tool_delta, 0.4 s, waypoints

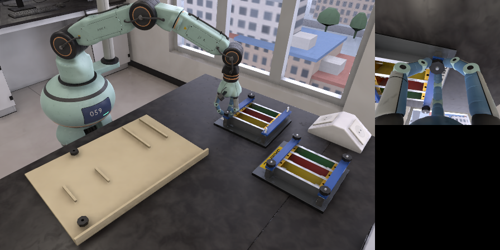R 167 652 1013, 0 100 0, -53 0 85, 25, tips 0 -21 147, 17 11 147, -17 11 146. Base. Camera 733, 0 58 82, 100 0 0

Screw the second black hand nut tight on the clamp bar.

R501500500500500603485t500513495i486491493m512491494 B500500500
